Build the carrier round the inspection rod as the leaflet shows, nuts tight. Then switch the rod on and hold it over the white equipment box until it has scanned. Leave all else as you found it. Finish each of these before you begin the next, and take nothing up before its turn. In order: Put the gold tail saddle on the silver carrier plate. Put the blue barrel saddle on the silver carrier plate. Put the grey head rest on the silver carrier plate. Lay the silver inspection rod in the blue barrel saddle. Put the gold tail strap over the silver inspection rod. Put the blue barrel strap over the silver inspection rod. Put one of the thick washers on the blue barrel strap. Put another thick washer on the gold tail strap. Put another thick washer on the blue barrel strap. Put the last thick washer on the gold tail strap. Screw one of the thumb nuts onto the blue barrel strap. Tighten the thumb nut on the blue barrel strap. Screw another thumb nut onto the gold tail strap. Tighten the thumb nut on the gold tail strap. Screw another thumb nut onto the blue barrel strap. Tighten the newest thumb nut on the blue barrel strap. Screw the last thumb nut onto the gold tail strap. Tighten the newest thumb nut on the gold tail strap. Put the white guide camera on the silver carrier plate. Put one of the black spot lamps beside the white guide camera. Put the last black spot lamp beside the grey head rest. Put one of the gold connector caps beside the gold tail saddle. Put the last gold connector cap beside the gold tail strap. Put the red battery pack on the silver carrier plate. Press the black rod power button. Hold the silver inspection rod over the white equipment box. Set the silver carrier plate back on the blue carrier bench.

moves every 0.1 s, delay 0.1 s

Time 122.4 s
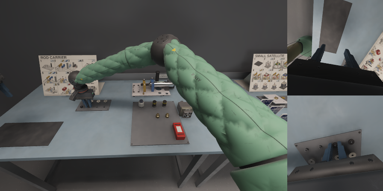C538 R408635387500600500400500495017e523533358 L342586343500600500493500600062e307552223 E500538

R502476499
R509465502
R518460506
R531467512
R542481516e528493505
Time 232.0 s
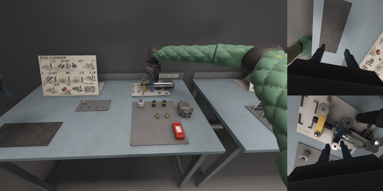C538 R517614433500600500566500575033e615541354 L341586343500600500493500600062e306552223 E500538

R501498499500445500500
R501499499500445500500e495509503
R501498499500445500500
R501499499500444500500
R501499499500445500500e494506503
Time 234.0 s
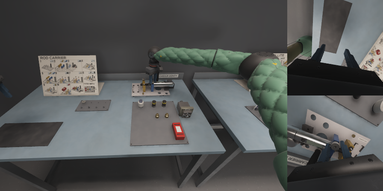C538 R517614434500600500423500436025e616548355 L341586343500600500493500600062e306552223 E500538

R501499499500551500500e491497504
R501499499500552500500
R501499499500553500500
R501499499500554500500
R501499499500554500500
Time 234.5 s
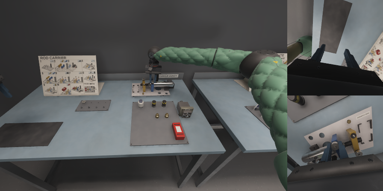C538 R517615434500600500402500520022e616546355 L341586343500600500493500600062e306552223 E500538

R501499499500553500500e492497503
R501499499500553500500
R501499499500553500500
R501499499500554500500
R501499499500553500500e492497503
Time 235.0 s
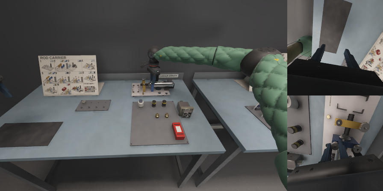C538 R517614434500600500465500594022e616544355 L341586343500600500493500600062e306552223 E500538

R501499499500554500500
R501499499500553500500
R501499498500554500500
R501499498500554500500e492497503
R501499498500552500500
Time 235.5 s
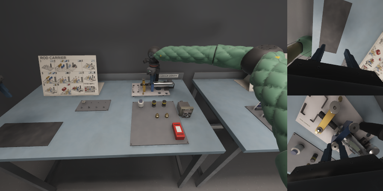C538 R517614434500600500561500579022e615541354 L341586343500600500493500600062e306552223 E500538

R501499498500554500500
R501499498500554500500
R501499498500554500500e491496503
R501499498500554500500
R501499498500554500500
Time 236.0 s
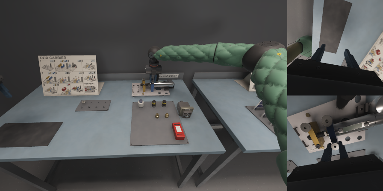C538 R517614434500600500600500492022e614537354 L341586343500600500493500600062e306552222 E500538

R501499498500555500500
R501499498500555500500e490493503
R501499498500556500500
R501499498500556500500
R501499498500556500500
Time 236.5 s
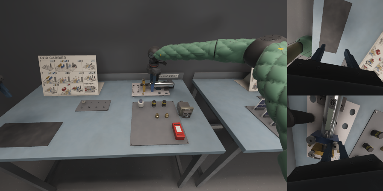C538 R517615434500600500544500410022e613533354 L341586343500600500493500600062e306552223 E500538

R501499498500554500511
R501499499500538500500
R501499499500513500500
R501498499500485500500
R501498499500460500500e494508504
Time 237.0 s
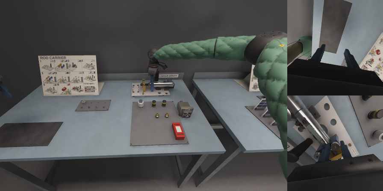C538 R517615434500600500471500404033e612530354 L341586343500600500493500600062e306552223 E500538

R501498499500448500500
R501498499500445500500
R501499499500445500500
R501499499500444501500
R501498499500444501500e495509504
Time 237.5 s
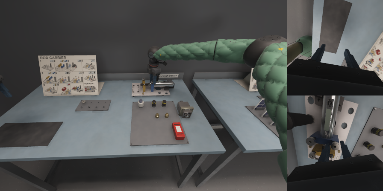C538 R517615434500600500557500418033e613534354 L341586343500600500493500600062e306552223 E500538

R501499498500444500500
R500499498501445500500
R501499499501446500500
R501498499500444500500
R501498499500445500500
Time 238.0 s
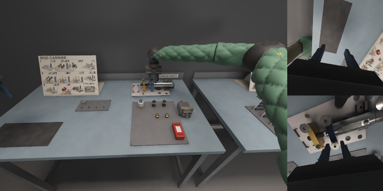C538 R517615433500600500600500508033e615538354 L341586343500600500493500600062e306552223 E500538

R501499499500445500500e493507504
R501499499500444500500
R501498499500445500500
R501499499500444500500
R501499499500445500500
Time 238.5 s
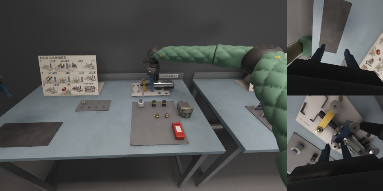C538 R517615433500600500543500590033e615542355 L341586343500600500493500600062e306552223 E500538

R501499499500445500500e494506503
R501499499500445500500
R501498499500445500500
R501499498500444500500
R501498499500446500500
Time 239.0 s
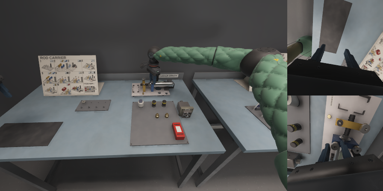C538 R517615434500600500443500582033e616544355 L341586343500600500493500600062e306552223 E500538

R501498499500445500500e494506503
R501499499500446500500
R501499499500444500500
R501499499500444500500e494506503
R501498499500444500500
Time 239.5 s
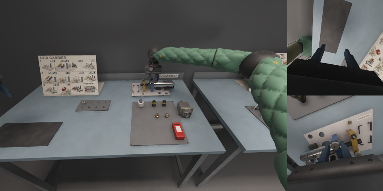C538 R517615434500600500400500494033e616547355 L341586343500600500493500600062e306552223 E500538

R501498499500455500500
R501499499500477500500
hold
hold
R501498499500498500467
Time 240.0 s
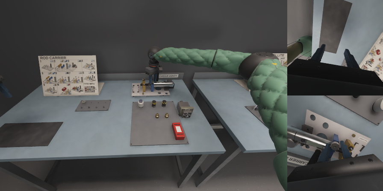C538 R517615434500600500423500436033e616548355 L341586343500600500493500600062e306552222 E500538

R501498498500500500500
R501499498500520500500
R502499499500542500500
R501499499500552500500e491498504
R501499499500553500500
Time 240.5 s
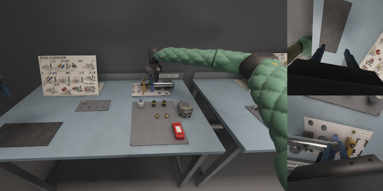C538 R517615433500600500408500462022e616548355 L341586343500600500493500600062e306552222 E500538

R501499499500554500500
R501499499500553500500
R501499499500553500500e492497503
R501499499500554500500
R501499499500553500500
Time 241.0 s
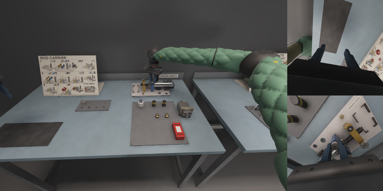C538 R517615434500600500418500558022e616545355 L341586343500600500493500600062e306552223 E500538

R501499499500553500500
R501499499500554500500
R501499499500554500500e492497503
R501499499500553500500
R501499499500554500500
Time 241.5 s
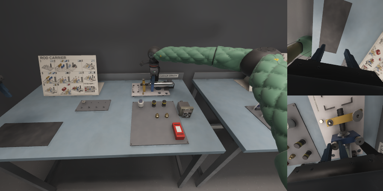C538 R517615434500600500504500600022e615543355 L341586343500600500493500600062e306552223 E500538

R501499499500553500500
R501499499500554500500e492497503
R501499499500554500500
R501499499500553500500
R501499499500554500500
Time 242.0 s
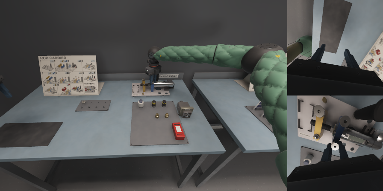C538 R517615434500600500587500550022e615540355 L341586343500600500493500600062e306552223 E500538

R501499499500553500500e491495503
R501499498500552500500
R501499498500554500500
R501499499500555500500
R501499499500555500500
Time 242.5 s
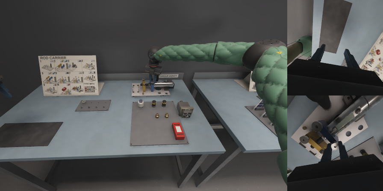C538 R517615434500600500588500452022e614536354 L341586343500600500493500600062e306552223 E500538

R501499499500556500500e490494503
R501499499500557500500
R501499499500556500500
R501499499500555500511
R501499499500539500500
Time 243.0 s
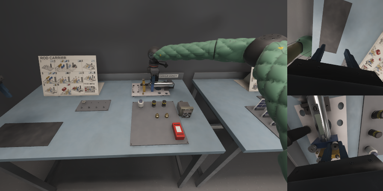C538 R517615434500600500503500400022e613532354 L341586343500600500493500600062e306552223 E500538

R501499499500512500500
R501499499500484500500
R501498499500461500500e494508504
R501498499500449500500
R501498498500445500500
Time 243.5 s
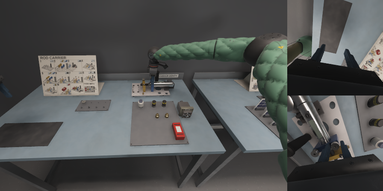C538 R517615434500600500497500400033e613532354 L341586343500600500493500600062e306552223 E500538

R502499498500446500500
R501499499500447500500
R501499499500445500500e494509504
R501499499500446500500
R501498499500446500500
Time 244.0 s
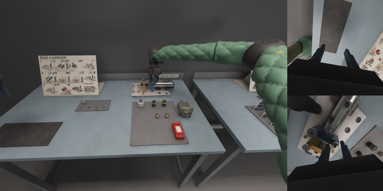C538 R517615433500600500584500446033e614536354 L341586343500600500493500600062e306552223 E500538

R501499499500446501500
R501498499500446501500
R501498499501447500500e495507503
R501499499501445500500
R500498499500446500500
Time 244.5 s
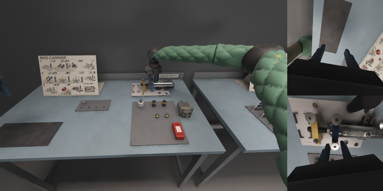C538 R517615434500600500590500543033e615540354 L341586343500600500493500600062e306552223 E500538

R501499498500447500500
R501499499500445500500e493507504
R501499499500446500500
R501498499500446500500
R501499499500446500500
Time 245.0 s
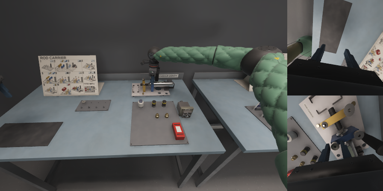C538 R517615434500600500510500599033e615543355 L341586343500600500493500600062e306552223 E500538

R501499499500447500500
R501498499500447500500e494506503
R501498499500446500500
R501498499500446500500
R501499499500446500500
